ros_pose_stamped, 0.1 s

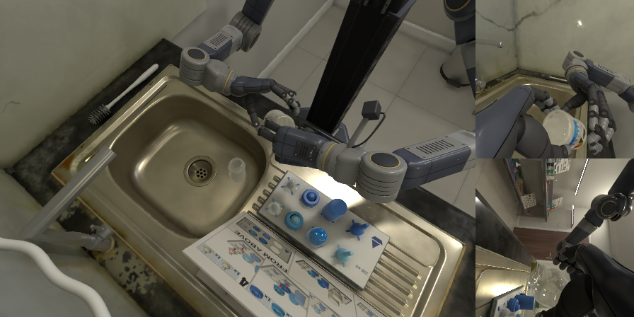R 437 22 286, 24 84 -49, -88 40 26, 81, tips 15 -1 125, 21 95 125, 4 94 126, -12 95 122, -28 95 107. L 463 52 318, -43 -60 -68, -63 73 -25, 50, tips 15 -12 125, 24 -77 126, 6 -77 125, -10 -42 56, -22 -42 51. Base. Camera 748 197 835, -28 -30 -91, -66 75 -4
right_pose: {position: {x: 0.4365, y: 0.0223, z: 0.2863}, orientation: {x: -0.412, y: 0.757, z: 0.363, w: 0.354}}
right_gripper: {position: 0.0807}
right_thumb: {thumb_x: 0.0154, thumb_y: -0.0013, thumb_z: 0.1246}
right_index: {index_x: 0.0214, index_y: 0.0945, index_z: 0.1253}
right_middle: {middle_x: 0.0042, middle_y: 0.0942, middle_z: 0.1258}
right_ring: {ring_x: -0.0124, ring_y: 0.0946, ring_z: 0.1221}
right_little: {little_x: -0.0276, little_y: 0.0951, little_z: 0.1067}
left_pose: {position: {x: 0.4629, y: 0.0518, z: 0.3179}, orientation: {x: 0.273, y: -0.875, z: 0.242, w: 0.318}}
left_gripper: {position: 0.0501}
left_thumb: {thumb_x: 0.0150, thumb_y: -0.0121, thumb_z: 0.1246}
left_index: {index_x: 0.0239, index_y: -0.0773, index_z: 0.1256}
left_middle: {middle_x: 0.0062, middle_y: -0.0772, middle_z: 0.1252}
left_ring: {ring_x: -0.0104, ring_y: -0.0421, ring_z: 0.0560}
left_little: {little_x: -0.0218, little_y: -0.0416, little_z: 0.0513}
base: {forward: 0.0000, left: 0.0000, turn_left: 0.000}

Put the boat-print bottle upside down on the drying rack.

right_pose: {position: {x: 0.4337, y: 0.0108, z: 0.2918}, orientation: {x: -0.412, y: 0.757, z: 0.363, w: 0.355}}
right_gripper: {position: 0.0812}
right_thumb: {thumb_x: 0.0155, thumb_y: -0.0016, thumb_z: 0.1245}
right_index: {index_x: 0.0213, index_y: 0.0945, index_z: 0.1260}
right_middle: {middle_x: 0.0043, middle_y: 0.0944, middle_z: 0.1258}
right_ring: {ring_x: -0.0123, ring_y: 0.0948, ring_z: 0.1220}
right_little: {little_x: -0.0276, little_y: 0.0953, little_z: 0.1067}
left_pose: {position: {x: 0.4651, y: 0.0594, z: 0.3163}, orientation: {x: 0.273, y: -0.875, z: 0.242, w: 0.318}}
left_gripper: {position: 0.0356}
left_thumb: {thumb_x: 0.0161, thumb_y: -0.0303, thumb_z: 0.1225}
left_index: {index_x: 0.0228, index_y: -0.0677, index_z: 0.1243}
left_middle: {middle_x: 0.0061, middle_y: -0.0681, middle_z: 0.1231}
left_ring: {ring_x: -0.0102, ring_y: -0.0420, ring_z: 0.0560}
left_little: {little_x: -0.0214, little_y: -0.0416, little_z: 0.0513}
base: {forward: -0.0001, left: -0.0001, turn_left: 0.000}
